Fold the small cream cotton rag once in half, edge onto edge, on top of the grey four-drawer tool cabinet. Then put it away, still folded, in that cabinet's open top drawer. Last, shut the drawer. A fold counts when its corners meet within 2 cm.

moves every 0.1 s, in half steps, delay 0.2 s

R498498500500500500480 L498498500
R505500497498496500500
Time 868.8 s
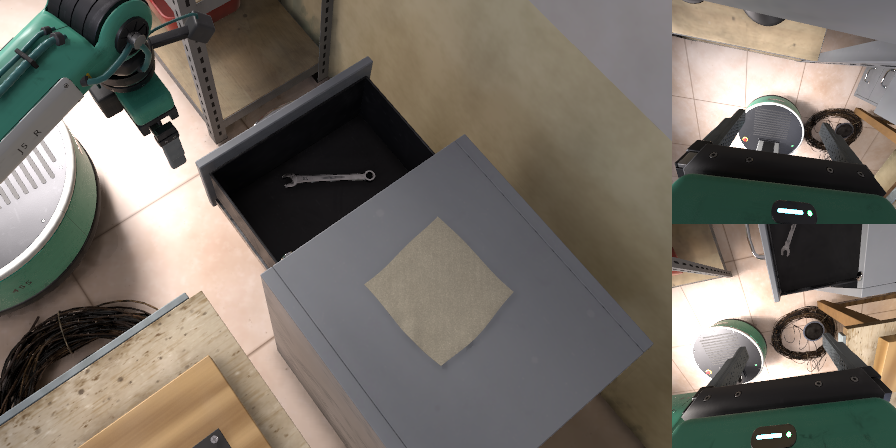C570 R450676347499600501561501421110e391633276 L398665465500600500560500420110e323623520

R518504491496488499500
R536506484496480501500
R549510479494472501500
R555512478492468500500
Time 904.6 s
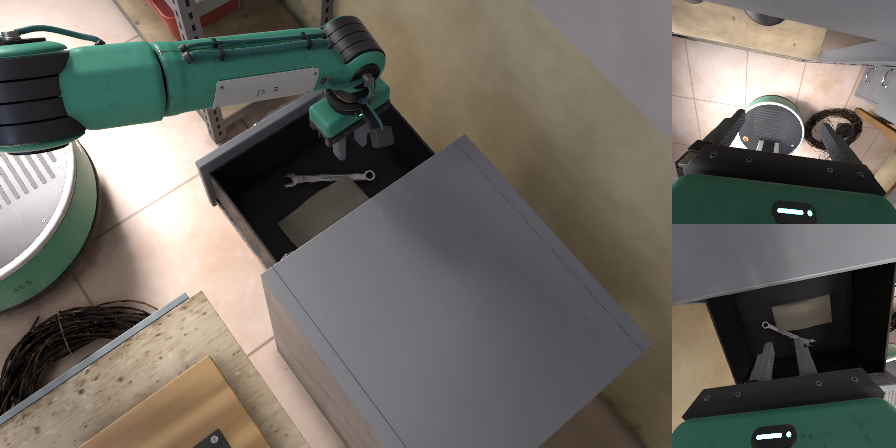C570 R514710363510599489421501439031e428625329 L398665464500600500560500420110e323623520

R430492568482500486500e496488511
R428496570482500486500e503496517
R428500570482500486500e512508521
R430512568484500487500e522522524
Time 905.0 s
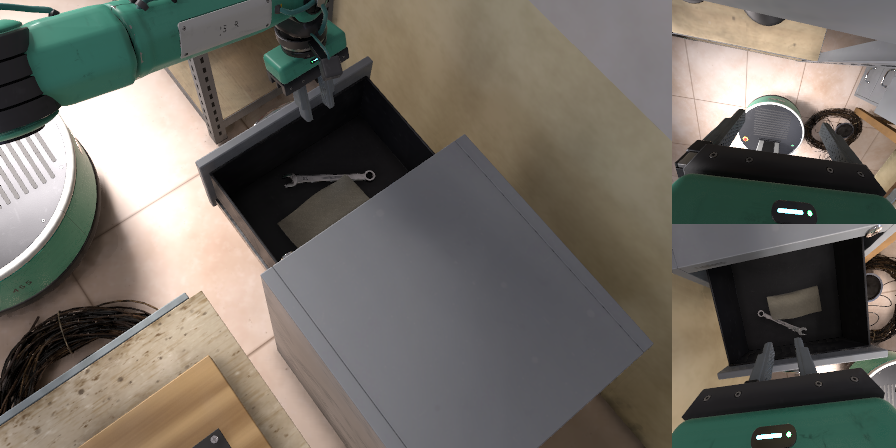C570 R499706377519595475421500439031e426622329 L398665465500600500560500420110e323623520

R438528562486500489500e524522537
R458556541491500492500e524524543
R480578521494500497500e525528539
R493574507
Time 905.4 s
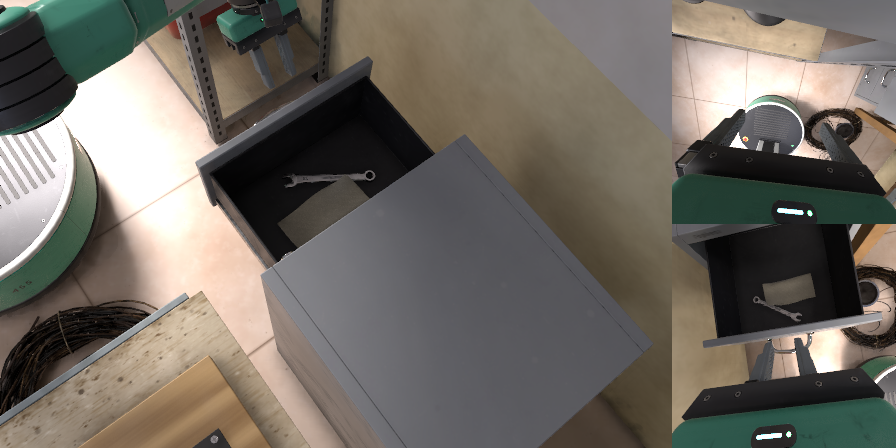C570 R485710390528589464421500439031e430626336 L398665465500600500560500420110e323623520

R496552501
R496524499
R498504500
hold
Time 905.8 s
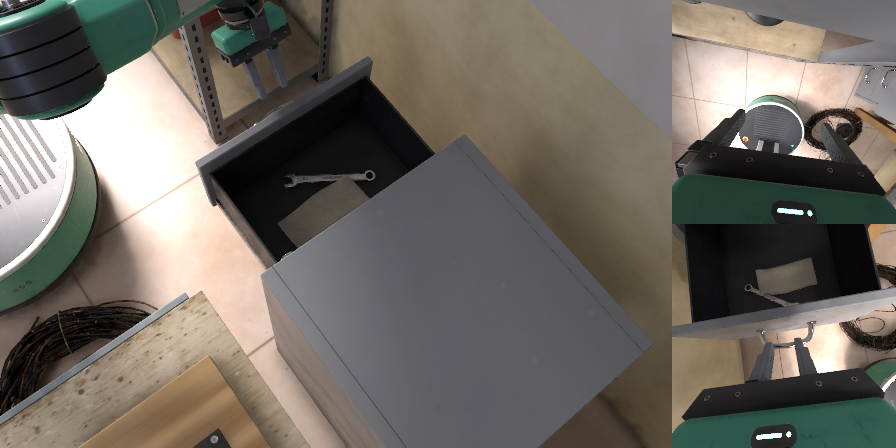C570 R484725392528588462421499439031e433630340 L398665465500600500560500420110e323623520

hold
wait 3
R498498498
hold
hold
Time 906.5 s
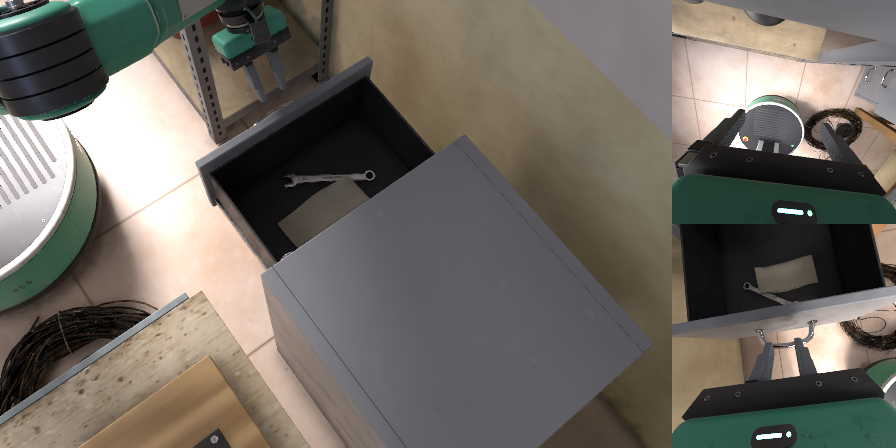C570 R484725392528588462421500439031e433630339 L398665465500600500560500420110e323623520

hold
R508504487
R519510473
R522510468
R520504471
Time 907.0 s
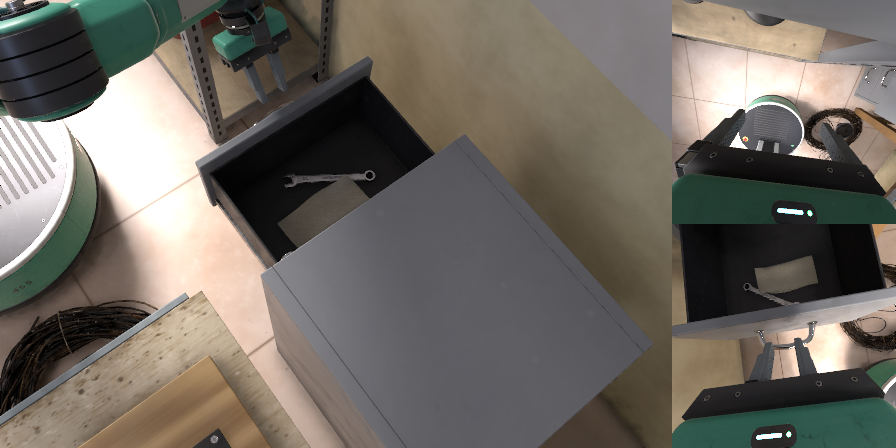C570 R486726390528588462421500439031e433631338 L398665465500600500560500420110e323623520

R517500475
R519498473
R528498460
R536498450
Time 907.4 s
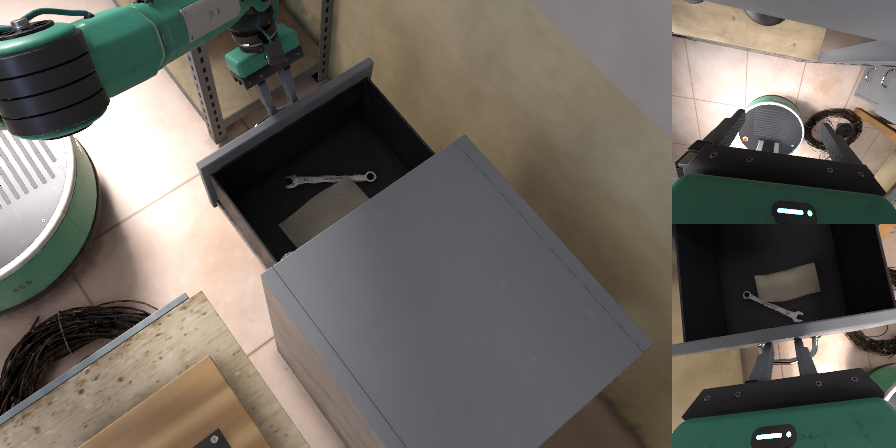C570 R490727384528588463421500439031e433633334 L398665465500600500560500420110e323623520

R544498441
R547498436
R547498434
R547498436
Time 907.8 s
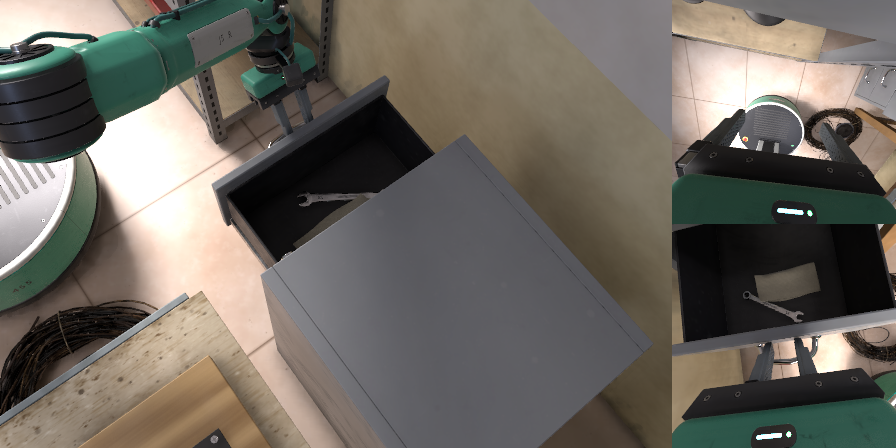C570 R498727373528588463421500439031e433636327 L398665464500600500560500420110e323623520

R547496436
R547496436
R544496437
R541496443
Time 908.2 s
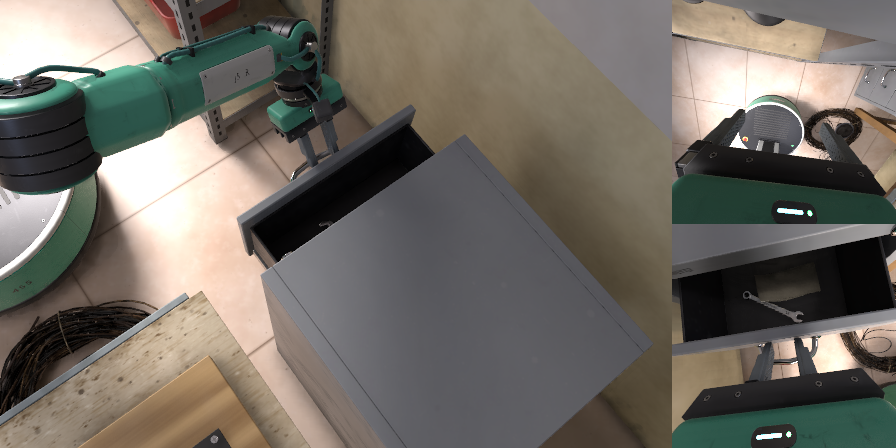C570 R509727359528588463421500439031e432639321 L398665465500600500560500420110e323623520

R534496451
R523498464
R517498475
R514496478
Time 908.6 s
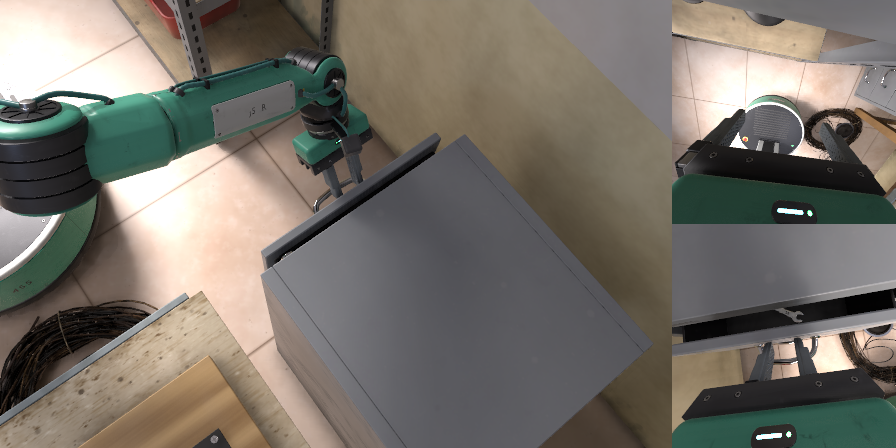C570 R518727348528588463421500439030e432642318 L398665465500600500560500420110e323623520

R512496480
R512496482
R506498491
hold
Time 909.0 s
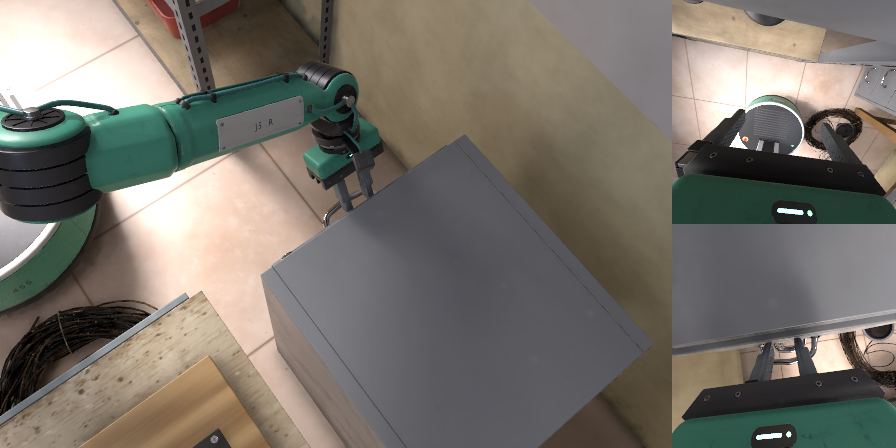C570 R521727343529588463421500439031e432643317 L398665464500600500560500420110e323623520

hold
hold
R485488517500500500539
R471476537
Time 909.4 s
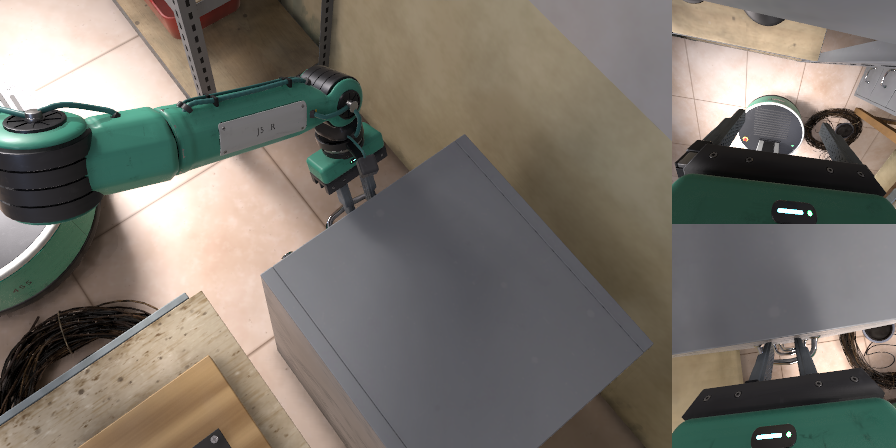C570 R522727342529588463421500439031e432644317 L398665465500600500560500420110e323623520

R460460551
R455448557
R455430555
R460416549
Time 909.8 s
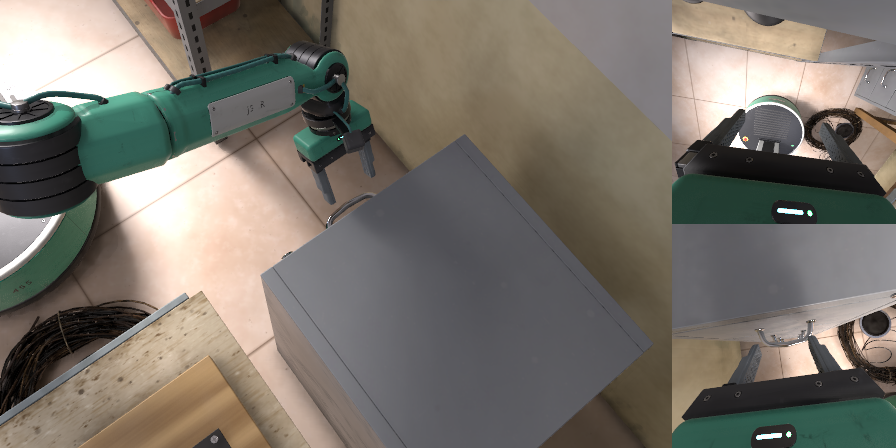C570 R515720352529588463421500439070e430638318 L398665465500600500560500420110e323623520

R463412544
R466416540500502500500
R473432534
R481452523
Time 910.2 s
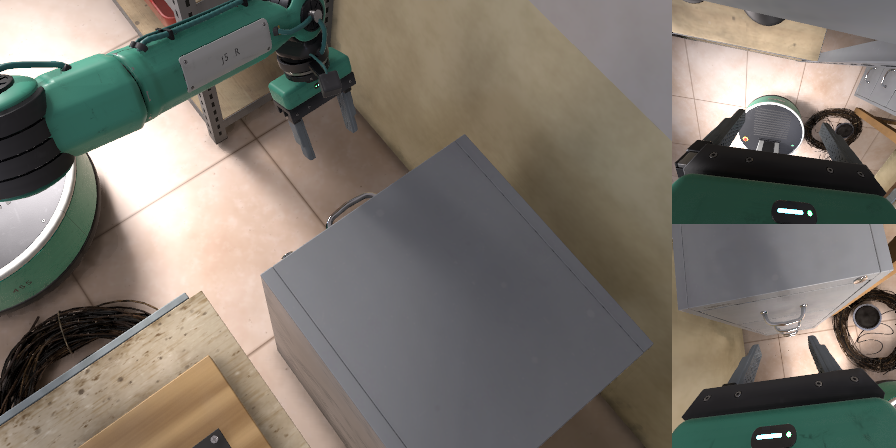C570 R507702362529588463421500439070e427629319 L398665465500600500560500420110e323623520

R490474512
hold
hold
hold
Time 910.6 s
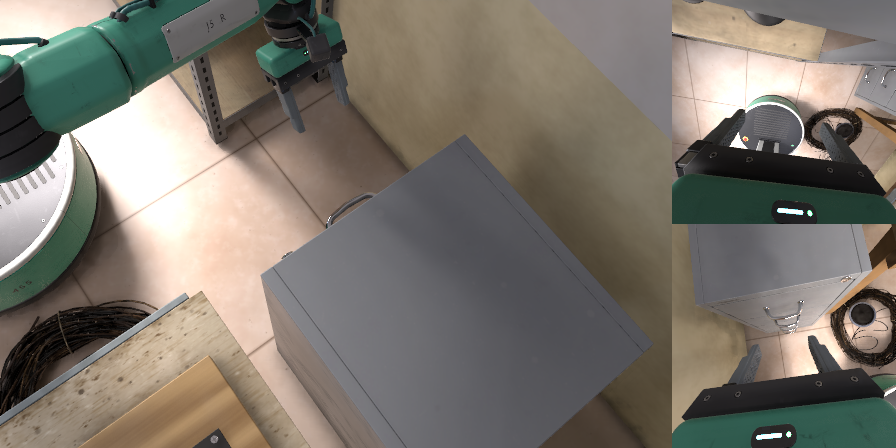C570 R505696365528588462420500439070e425626321 L398665465500600500560500420110e323623520

hold
hold
hold
hold
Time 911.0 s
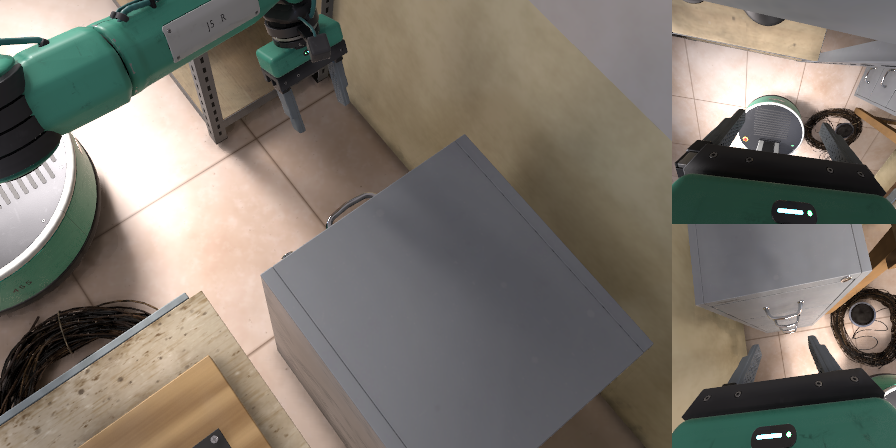C570 R505696365528588462420500439070e425626321 L398665465500600500560500420110e323623520

hold
hold
hold
hold
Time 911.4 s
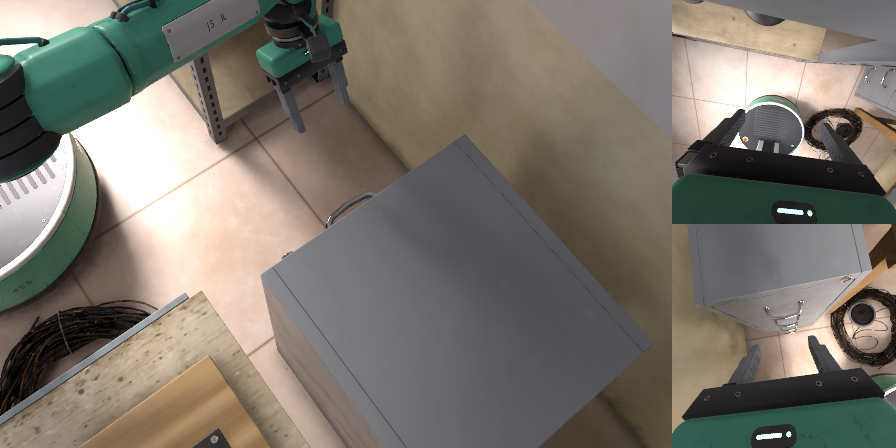C570 R505696365528588462420500440070e425626321 L398665465500600500560500420110e323623520

done
